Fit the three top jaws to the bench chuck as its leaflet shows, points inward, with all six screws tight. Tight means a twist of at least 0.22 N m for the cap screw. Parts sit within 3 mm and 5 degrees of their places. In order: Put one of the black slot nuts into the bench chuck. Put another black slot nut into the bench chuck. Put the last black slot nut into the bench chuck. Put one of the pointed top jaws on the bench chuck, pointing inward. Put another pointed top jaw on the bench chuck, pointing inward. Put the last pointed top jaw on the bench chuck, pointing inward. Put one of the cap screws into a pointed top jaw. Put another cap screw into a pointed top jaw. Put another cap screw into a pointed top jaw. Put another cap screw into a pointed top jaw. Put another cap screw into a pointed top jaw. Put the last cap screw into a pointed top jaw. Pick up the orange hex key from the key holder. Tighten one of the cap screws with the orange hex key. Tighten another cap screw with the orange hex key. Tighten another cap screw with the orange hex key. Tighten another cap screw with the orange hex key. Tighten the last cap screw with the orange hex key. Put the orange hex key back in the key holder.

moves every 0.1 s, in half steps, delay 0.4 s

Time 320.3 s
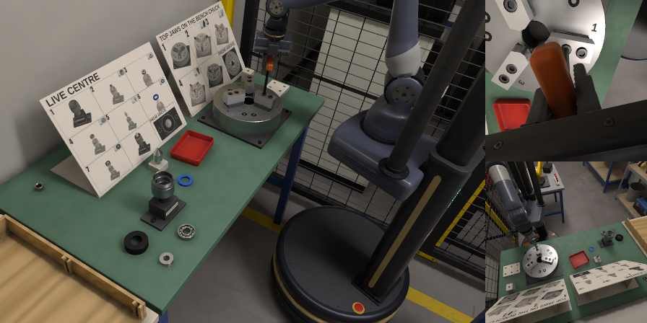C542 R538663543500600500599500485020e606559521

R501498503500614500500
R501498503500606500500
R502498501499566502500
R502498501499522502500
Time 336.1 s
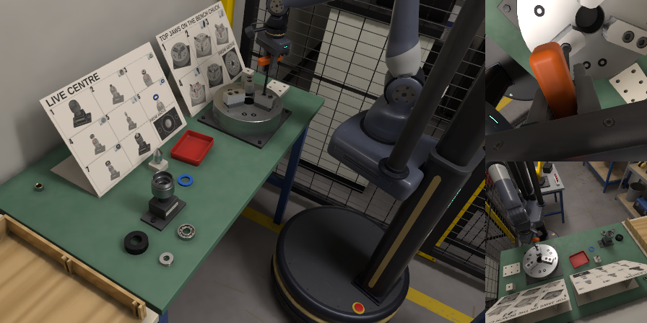C542 R539662543500600501432500573020e607559521

R500498500500392500500
R502500501500434500500
R502500501
R502498501500496500500
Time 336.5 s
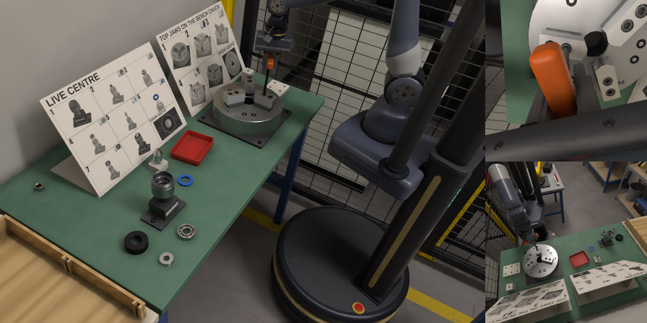C542 R539662543499600501400499495020e607559521

hold
hold
R502500501500504500500
R502502501500506500500
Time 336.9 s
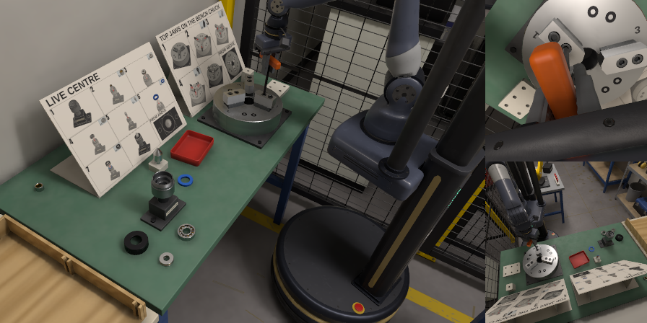C542 R538662543499600501415500447020e607559521

R502506501500508500500
R502510501500518500500
R502506501499554502500
R502502501499594502500
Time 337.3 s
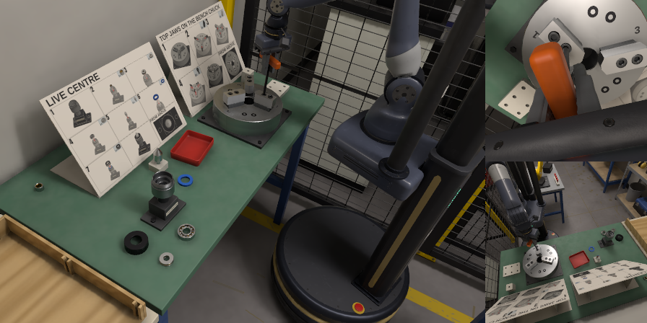C542 R538662543499600501415500447020e607559521

R502500501500612500500
R502500501500616500500
R502500501499616502500
R502500501499616502500
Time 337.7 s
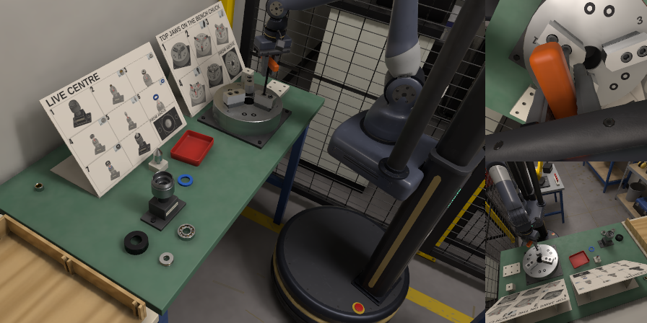C542 R538664543499600501406500467020e606559521

R502500501500614500500
R502500501500616500500
R503500499499614502500
R503500499499616502500
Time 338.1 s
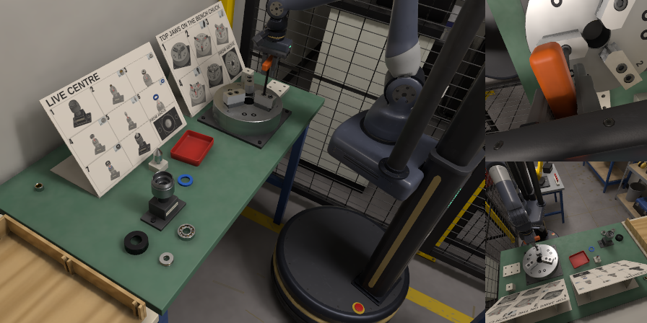C542 R539664543500600501414499551020e606559521

R500500500500616500500
R500500500500616500500
R500500500499616502500
R502500501499616502500
